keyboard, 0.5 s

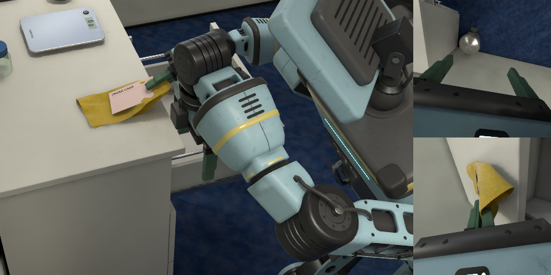R -69 1188 1357, -83 45 -33, 42 89 17, 3. L 37 885 846, 0 100 0, 37 0 -93, 110. Camera 2064, 5 71 70, 100 -6 0

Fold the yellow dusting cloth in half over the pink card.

R> d36 f24 w15 k3 j8 x3
